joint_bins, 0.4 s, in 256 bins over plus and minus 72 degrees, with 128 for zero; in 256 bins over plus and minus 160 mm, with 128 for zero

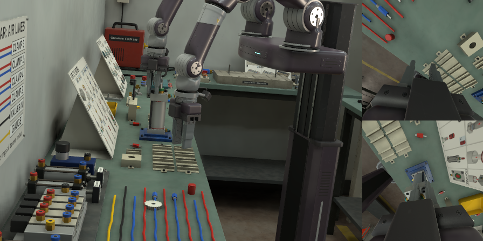R joints -14 40 33 79 0 27 -53, 470 -91 182, 0 0 -100, 92 -40 0, 17. L joints 20 56 29 70 0 25 -1, 473 339 111, 0 0 -100, 34 -94 0, 39. Torso joints 925. Base. Camera 930 1868 543, -27 -93 -22, -96 26 9

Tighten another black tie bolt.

128 128 128 128 128 128 125 1 128 128 128 128 128 128 128 105 128 128 128 128
